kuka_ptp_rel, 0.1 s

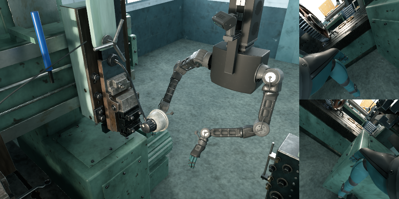R joints -37 52 -8 95 17 -16 35, 301 -454 984, 0 0 -100, 100 0 0, 96, tips 15 -12 123, 21 106 124, 4 106 125, -13 107 122. L joints 17 11 -73 80 -18 -65 81, 387 -40 983, 0 0 -100, -100 0 0, 96, tips 15 12 123, 21 -106 124, 4 -106 125, -13 -107 122. Torso joints 727. Base. Camera 1541 640 2291, -62 -59 -51, -67 74 -3

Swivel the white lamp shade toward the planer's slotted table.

L: PTP_REL {A1 0.33, A2 -0.11, A3 0.10, A4 -0.40, A5 0.45, A6 0.94, A7 -0.30}
